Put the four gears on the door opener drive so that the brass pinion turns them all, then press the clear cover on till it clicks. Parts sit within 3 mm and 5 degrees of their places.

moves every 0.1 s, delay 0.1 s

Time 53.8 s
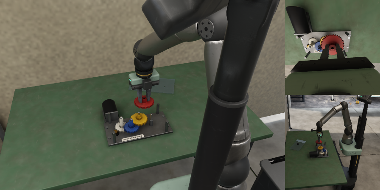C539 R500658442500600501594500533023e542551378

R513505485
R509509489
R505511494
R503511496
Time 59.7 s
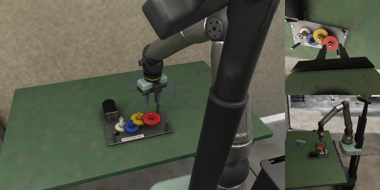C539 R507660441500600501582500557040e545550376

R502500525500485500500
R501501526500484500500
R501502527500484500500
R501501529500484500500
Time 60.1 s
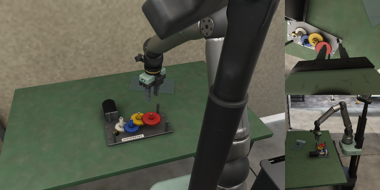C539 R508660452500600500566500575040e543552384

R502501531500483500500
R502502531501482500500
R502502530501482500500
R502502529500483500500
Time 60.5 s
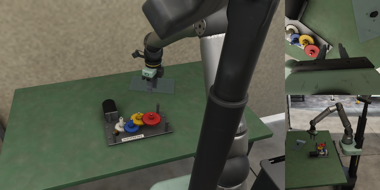C539 R509661466500600500544500590040e543557394

R502501530500483500500
R503501530500482500500
R503501530501482500500
R502501530501482500500
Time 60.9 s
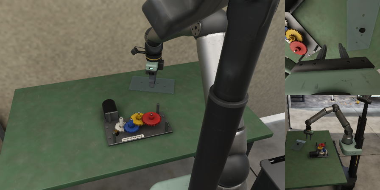C539 R510661481500600500514500599040e543564407

R501501529500483500500
R501502528500483501500
R501502528500483501500
R503501528501483500500
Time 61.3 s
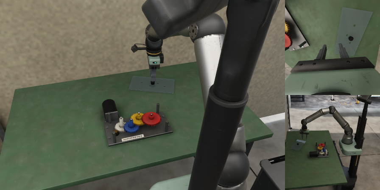C539 R510662492499600500490500600040e544569414

R502501528501484500500
R502501527500484500500
R502503526500485500500
R501506523500486500500
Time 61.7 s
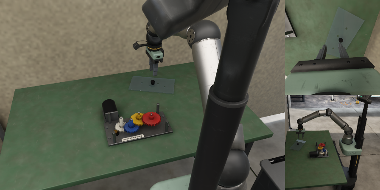C539 R511662505499600499466500594040e544578423

R501509520501486500500
R501514516501487500500
R501517511500487500500
R501518507500488500500
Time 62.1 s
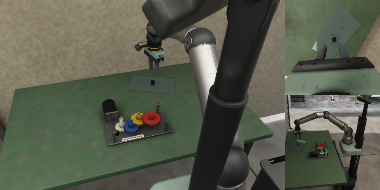C539 R512667513500600500447500585040e544587430

R500517504501490500500
R500516501501491500500
R499515500500491500500
R499513500500492500500
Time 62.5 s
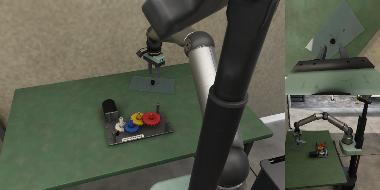C539 R512675514500600500432500574040e545592434

R499511500500494500500
hold
hold
R500500500
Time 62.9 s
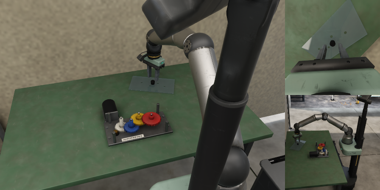C539 R512678514500600500428500570040e545593434

hold
R500501500500500500495
R500502500
R499504499
R499506499
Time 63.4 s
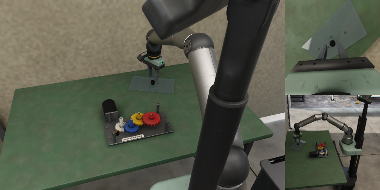C539 R512679514500600500429500570035e545593435

R499506499
R499505500
R499505500
R500506500
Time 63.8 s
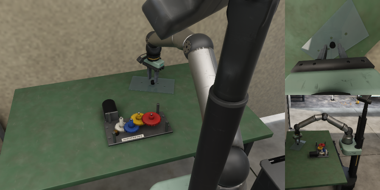C539 R511681514500600500428500570035e545594435

R500506499
R500505500
R500505500
R500505500
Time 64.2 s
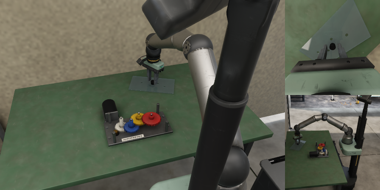C539 R511684514500600500429500570035e545595436

R500505500
R500505501
hold
hold
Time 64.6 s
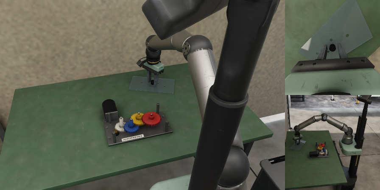C539 R511686514500600500429500570035e545596436

R500500500500499500465
hold
hold
hold
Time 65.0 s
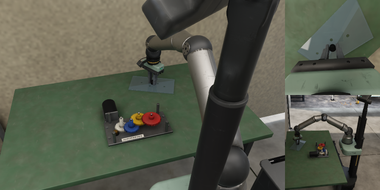C539 R511686514500600500428500569021e545596436

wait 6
R500497500
R500493499
R500490499
R500489500
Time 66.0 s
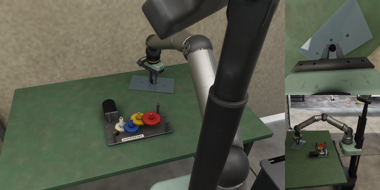C539 R511684514500600500428500569021e545596436

R500488500
R500487500
R500486500
R500486500500501500500
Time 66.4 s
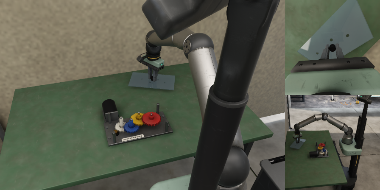C539 R511678514500600500428500569021e545593434

R500484500500503500500
R499483501500506500500
R500483501500510500500
R500483500500513500500
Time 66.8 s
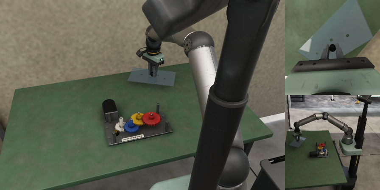C539 R511672514500600500433500574021e545591433

R500482499500514500500
R500481498500514500500
R499481495500515500500
R498482492500516500500
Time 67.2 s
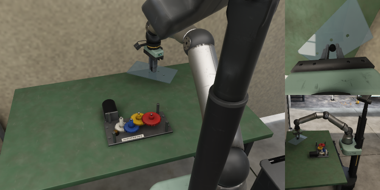C539 R511664513500600500451500587021e544588431

R497484488500516500500
R496487485499516500500
R496490482499517500500
R496493479500517500500
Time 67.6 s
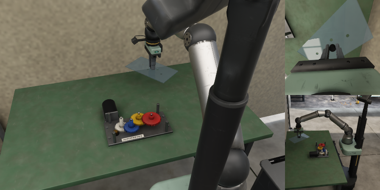C539 R509658508500600500475500597021e543582426

R495495477500517500500
R495497477500518500500
R495499477500518500500
R494499477500518500500
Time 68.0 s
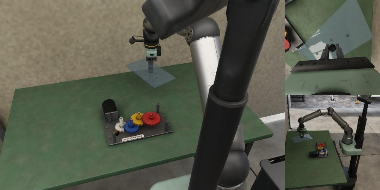C539 R507656498499600500502500600021e542574418

R494500478499518500500
R495500477499518500500
R495500477500519500500
R495499477500519500500
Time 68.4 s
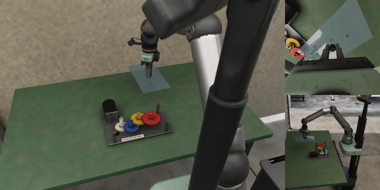C539 R505656486499600500534500594021e540566409

R495500477500518500500
R495500476499518500500
R494499476499519500500
R494499477500519500500
